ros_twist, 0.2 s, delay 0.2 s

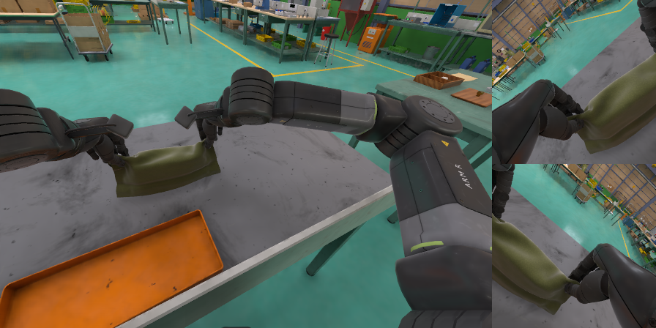R 547 -110 132, 21 9 -97, 95 21 22, 1, tips 14 35 125, 17 52 126, 4 52 126, -13 47 122, -27 49 109. L 544 85 132, 21 -7 -97, -96 15 -22, 1, tips 17 -36 125, 24 -53 127, 3 -52 125, -13 -47 122, -28 -49 110. Base. Camera 152 -35 427, 65 -32 -69, -39 -92 6

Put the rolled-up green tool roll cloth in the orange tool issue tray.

right_twist: {linear: {x: -0.035, y: 0.041, z: -0.003}, angular: {x: 0.03, y: -0.12, z: 0.02}}
right_gripper: {position: 0.000}
right_thumb: {thumb_x: 0.000, thumb_y: 0.000, thumb_z: 0.000}
right_index: {index_x: 0.000, index_y: 0.000, index_z: 0.000}
right_middle: {middle_x: 0.000, middle_y: 0.000, middle_z: 0.000}
right_ring: {ring_x: 0.000, ring_y: 0.000, ring_z: 0.000}
right_little: {little_x: 0.000, little_y: 0.000, little_z: 0.000}
left_twist: {linear: {x: -0.034, y: 0.037, z: -0.006}, angular: {x: -0.02, y: -0.12, z: -0.04}}
left_gripper: {position: 0.000}
left_thumb: {thumb_x: 0.000, thumb_y: 0.000, thumb_z: 0.000}
left_index: {index_x: 0.000, index_y: 0.000, index_z: 0.000}
left_middle: {middle_x: 0.000, middle_y: 0.000, middle_z: 0.000}
left_ring: {ring_x: 0.000, ring_y: 0.000, ring_z: 0.000}
left_little: {little_x: 0.000, little_y: 0.000, little_z: 0.000}
cmd_vel: {linear: {x: 0.000, y: 0.000}, angular: {z: 0.00}}
